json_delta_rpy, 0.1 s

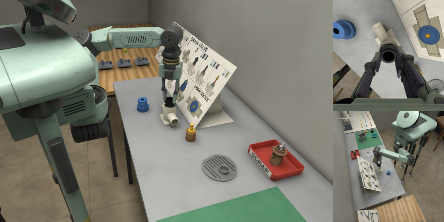R 578 29 118, 0 0 -100, 64 -77 0, 30. Base. Camera 58 -619 611, 51 65 -56, 80 -60 2

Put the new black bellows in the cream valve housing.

{"arm": {"position": {"x": 0.0, "y": -0.1, "z": -2.0}, "grip": 0.17}}
